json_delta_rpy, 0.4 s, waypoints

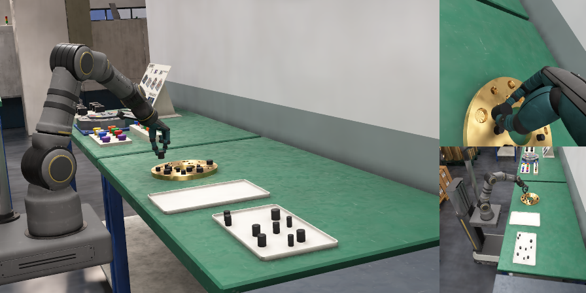R 434 325 70, 0 0 -100, 91 42 0, 9, tips 13 23 105, 13 52 106, 6 37 54. Base. Camera -62 -1412 441, 37 91 -20, 92 -38 -5

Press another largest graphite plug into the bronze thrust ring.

{"arm": {"position": {"x": -7.3, "y": 7.6, "z": -10.1}, "rotation": {"roll": -0.1, "pitch": -0.1, "yaw": 0.6}, "grip": 0.00, "thumb": {"thumb_x": 0.3, "thumb_y": 7.3, "thumb_z": -1.5}, "index": {"index_x": 0.9, "index_y": -7.5, "index_z": -2.1}, "middle": {"middle_x": 0.0, "middle_y": 0.0, "middle_z": -0.1}}}
